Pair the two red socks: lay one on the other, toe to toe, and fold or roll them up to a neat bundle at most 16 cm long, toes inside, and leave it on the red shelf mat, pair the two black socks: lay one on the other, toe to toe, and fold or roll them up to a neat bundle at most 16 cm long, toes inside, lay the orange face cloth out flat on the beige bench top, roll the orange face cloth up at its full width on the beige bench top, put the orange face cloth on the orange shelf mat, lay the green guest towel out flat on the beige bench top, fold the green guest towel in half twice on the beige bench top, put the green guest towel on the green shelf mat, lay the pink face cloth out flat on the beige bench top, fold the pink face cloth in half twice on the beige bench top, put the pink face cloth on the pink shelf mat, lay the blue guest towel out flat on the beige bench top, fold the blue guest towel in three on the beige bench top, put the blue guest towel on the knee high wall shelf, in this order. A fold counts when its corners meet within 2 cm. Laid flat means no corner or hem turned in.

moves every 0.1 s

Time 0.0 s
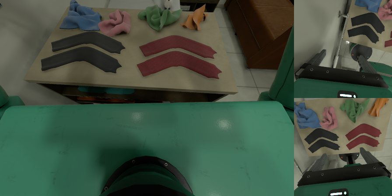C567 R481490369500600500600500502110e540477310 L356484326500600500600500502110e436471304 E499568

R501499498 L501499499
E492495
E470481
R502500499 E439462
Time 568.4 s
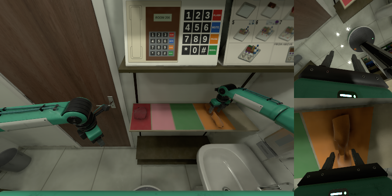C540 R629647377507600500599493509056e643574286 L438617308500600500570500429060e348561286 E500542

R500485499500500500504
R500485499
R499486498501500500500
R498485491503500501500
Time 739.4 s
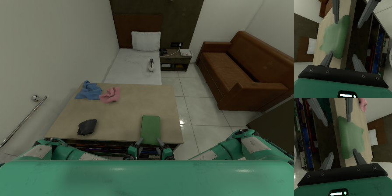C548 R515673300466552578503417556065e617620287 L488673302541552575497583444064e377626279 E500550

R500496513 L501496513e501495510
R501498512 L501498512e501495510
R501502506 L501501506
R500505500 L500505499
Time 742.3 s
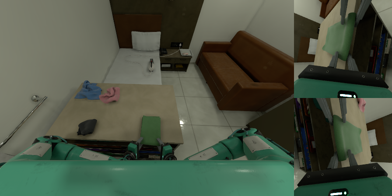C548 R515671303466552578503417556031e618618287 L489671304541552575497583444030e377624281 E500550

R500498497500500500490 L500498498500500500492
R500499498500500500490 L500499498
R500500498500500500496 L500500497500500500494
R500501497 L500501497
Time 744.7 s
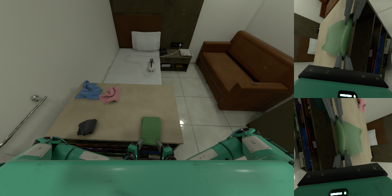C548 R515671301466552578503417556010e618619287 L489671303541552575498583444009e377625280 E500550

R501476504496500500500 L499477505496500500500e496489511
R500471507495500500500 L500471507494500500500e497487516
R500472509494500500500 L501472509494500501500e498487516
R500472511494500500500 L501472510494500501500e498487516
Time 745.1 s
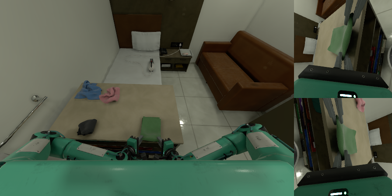C548 R515659305466559573503423563010e621613291 L489659307541559570497578437009e376620285 E500550

R501472511494500500500 L500472510493500500500e499485517
R501472511493500501500 L500472511493500500500
R501472511493500501500e505477515 L501471511493500500500
R500473512494500500500 L501472511493500500500
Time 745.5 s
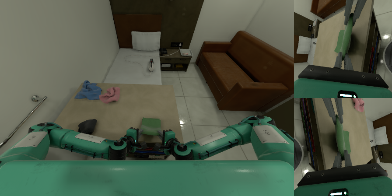C548 R515647310465565567504429571010e623604296 L489647312541566563497571429009e376614293 E500550

R500482510495500500500 L501475511493500500500
R500492504 L500484506
hold
L500499499
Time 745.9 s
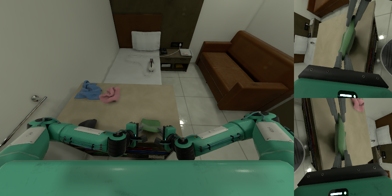C548 R515644312465568565504432573010e624600299 L489642314541569560496567426009e376610297 E500550

hold
hold
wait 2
L500499500
hold
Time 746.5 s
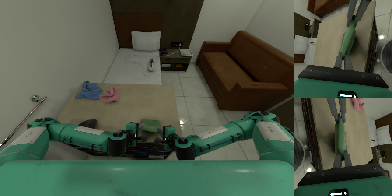C548 R515644312465568565504432573010e624600299 L489642314541569560496567426009e376610297 E500550

hold
hold
R500498499 L500498499
R500492499e499493501 L500493499e500491502
R500485499e499485501 L500485499e500483502
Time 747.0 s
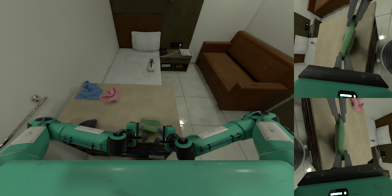C548 R515643312465568565504432573010e624601299 L489641315541568560497567426009e376610298 E500550

R500479499e499480501 L500478498e500479501
R500475499e500479501 L499475498e501479501
R500476499e500480501 L500477499e500480501
R500481499e500481500 L500481499e500480500
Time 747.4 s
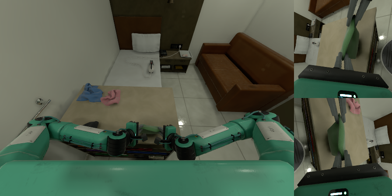C548 R515642312465568565504432573010e624600299 L489640315541569560496567426009e376610299 E500550

R500482499e499481500 L500482499e500480500
R500481499e499481500 L500480499e500480500
R500480499e500480500 L500480499e500480500
R500480499e500480500 L500481499e500480500
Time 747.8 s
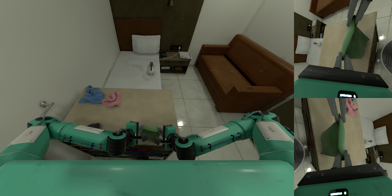C548 R515642312465568565504432573010e624601299 L489640315541569560496567426009e376610298 E500550

R500480499e500480501 L499481499e500480500
R500482499e499481500 L499482499e500481500
R500482499e499482500 L500481499e500481500
R500483499e500482499 L500483499e500482499
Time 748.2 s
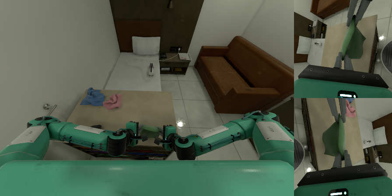C548 R515642312465568565504432573010e624600299 L489640315541569560496567426009e376610298 E500550

R500488499e500483499 L500487498e499482498
R500495498e500490499 Le499490498
hold
R500499499
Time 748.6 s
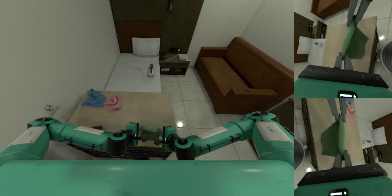C548 R515644312465568565504432573010e624600299 L489642314541569560496567426009e376609298 E500550

hold
hold
hold
hold
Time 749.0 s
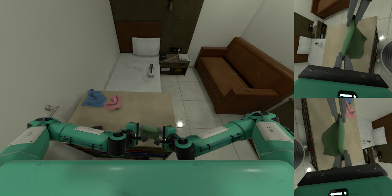C548 R515644312465568565504432573010e624600299 L489642314541569560496567426009e376609298 E500550

hold
hold
R501495515498500500500 L500497515497500500500
R501490531495499501500 L500494530495501499500
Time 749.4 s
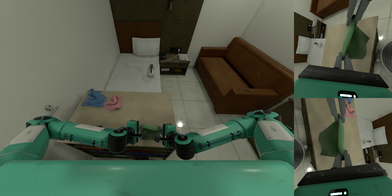C548 R515643314465568564504432574010e624598300 L489642317541569559496566425009e376608299 E500550

R501488538494499502500 L501492537495501498500
R502488535494499502500e509469508 L501492535495501498500
R501491521e505479506 L501494520
L500497505
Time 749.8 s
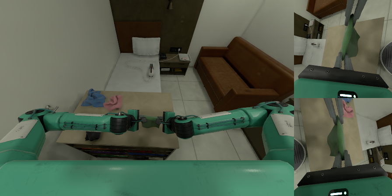C548 R516639328463572558504439579010e628587302 L490639330543572554497561421009e374600302 E500550

hold
hold
hold
hold
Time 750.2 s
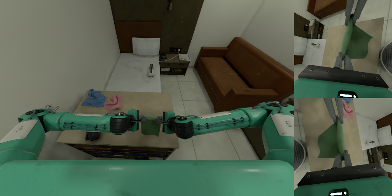C548 R516639328463572558504438579010e628587303 L490639330543572554497561421009e374600303 E500550

hold
R500499499
R500499499
hold
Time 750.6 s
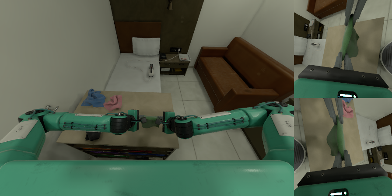C548 R516639328463572558504438579010e628587303 L490639330543572554497561421009e374600303 E500550

hold
hold
hold
hold
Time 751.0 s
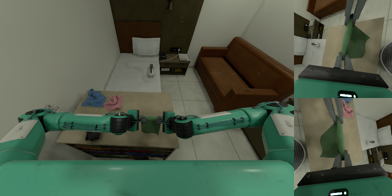C548 R516639328463572558504438579010e628587302 L490639330543572554497561421009e374600303 E500550

hold
hold
hold
hold
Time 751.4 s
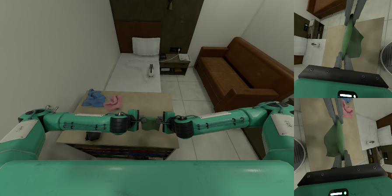C548 R516639328463572558504438579010e628587303 L490639330543572554497561421009e374600303 E500550

hold
hold
hold
hold
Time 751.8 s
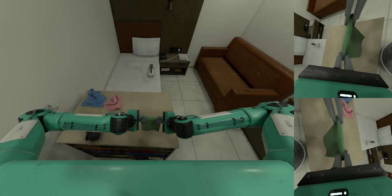C548 R516639328463572558504438579010e628587303 L490639330543572554497561421009e374600303 E500550

hold
hold
hold
hold
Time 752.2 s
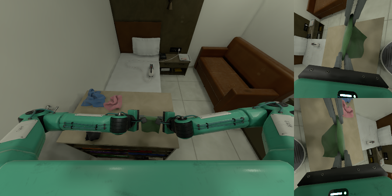C548 R516639328463572558504438579010e628587303 L490639330543572554497561421009e374600303 E500550

hold
hold
hold
hold
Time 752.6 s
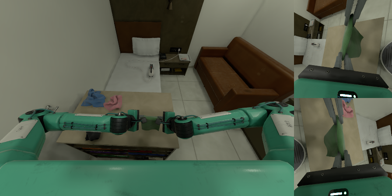C548 R516639328463572558504438579010e628587303 L490639330543572554497561421009e374600303 E500550

hold
hold
hold
hold
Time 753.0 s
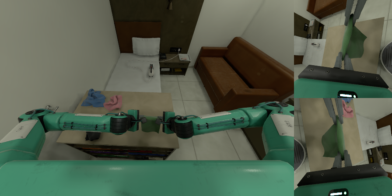C548 R516639328463572558504438579010e628587303 L490639330543572554497561421009e374600303 E500550

hold
hold
hold
hold
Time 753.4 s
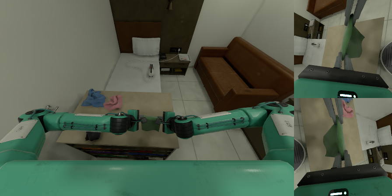C548 R516639328463572558504438579010e628587303 L490639330543572554497561421009e374600303 E500550

hold
hold
hold
hold
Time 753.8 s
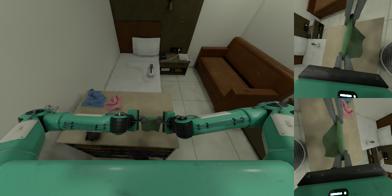C548 R516639328463572558504438579010e628587303 L490639330543572554497561421009e374600303 E500550

hold
hold
hold
hold
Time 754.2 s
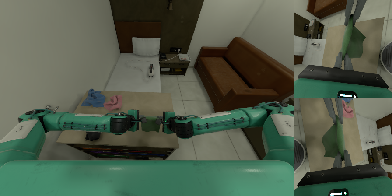C548 R516639328463572558504438579010e628587303 L490639330543572554497561421009e374600303 E500550

hold
hold
hold
hold
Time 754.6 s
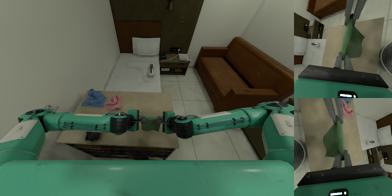C548 R516639328463572558504438579010e628587303 L490639330543572554497561421009e374600303 E500550

hold
hold
hold
hold
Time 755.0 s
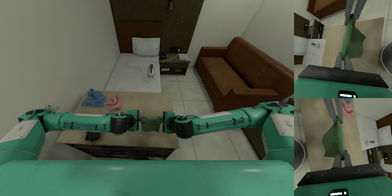C548 R516639328463572558504438579010e628587303 L490639330543572554497561421009e374600303 E500550

hold
hold
hold
hold
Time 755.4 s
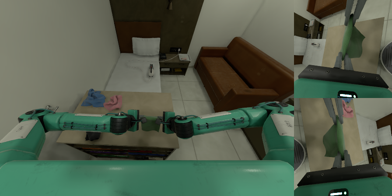C548 R516639328463572558504438579010e628587303 L490639330543572554497561421009e374600303 E500550

hold
hold
hold
R500483506501499500500 L500482506501500500500
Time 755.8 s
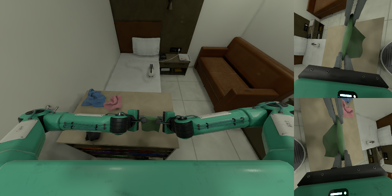C548 R516639328463572558504438579010e628587303 L490639331543572554497561421009e374600303 E500550

R500466513503499500500 L501465513503501500500e500479513
R501459515504500501500 L501458515504501499500e500474515
R501459515504500501500 L501459514504500499500
R501459514504499501500 L500459514503500499500
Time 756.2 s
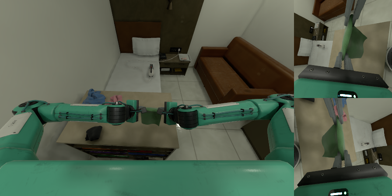C548 R516621335461568562504434575010e630577305 L490621337544569558497566425009e374591308 E500550

R501458515504499500500e504472504 L500459515504501499500
R501458515504499500500e503471504 L501459515504501499500
R501458515504500501500e503473502 L500459516504500499500
R501459515504500501500 L500459516504500499500
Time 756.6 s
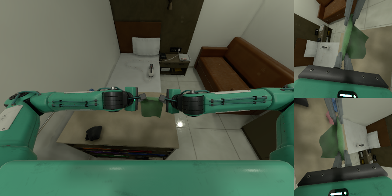C548 R517604342460565565504430572010e631566306 L491604345546565561497569428009e374581313 E500550

R500461514504499500500 L501461514504501499500
R500475508503499500500 L500476508
R500490502 L500491502
hold
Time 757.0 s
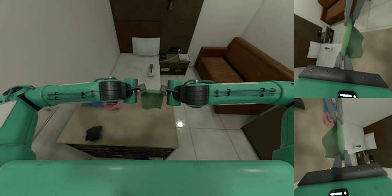C548 R517595346460563566503428570010e632560306 L491596348546563562496571430009e374575314 E500550

hold
hold
hold
L499499498
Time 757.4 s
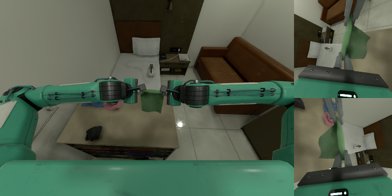C548 R517595346460563566503428570010e632560306 L491596348546563562497571430009e374575315 E500550

R500499498
L499499498
R500499498
hold
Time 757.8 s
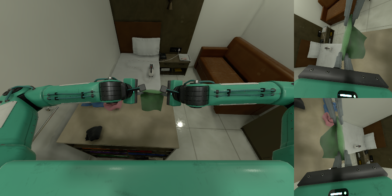C548 R517595345459563566503428570010e632560306 L491596347547563562497571430009e374575314 E500550

hold
hold
hold
B500500497
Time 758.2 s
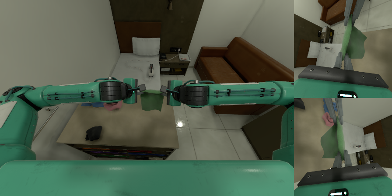C548 R517595345459563566503428570010e632560306 L491596347547563562497571430009e374575314 E500550

B499499489
B498499479
B498499469
B497498460
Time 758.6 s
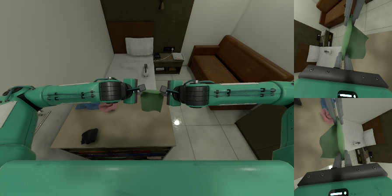C548 R517595345460563566503428570010e630560308 L491596347547563562497571430009e372575313 E500550

B496497452
L501499499501500500500 B496497445
B495497438
L500499498 B494497431
